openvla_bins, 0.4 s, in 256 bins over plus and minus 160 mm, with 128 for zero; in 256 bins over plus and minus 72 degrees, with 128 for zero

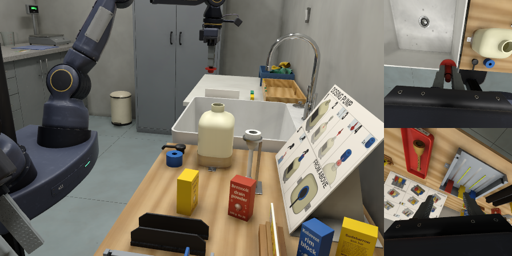R -183 135 339, 54 82 18, -27 -3 96, 66. L 69 -237 1142, -3 94 34, -18 33 -93, 14. Base. Camera 454, 3 -94 -34

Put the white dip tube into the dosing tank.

141 97 169 111 106 121 153 128 128 128 128 128 128 0 128 128 128
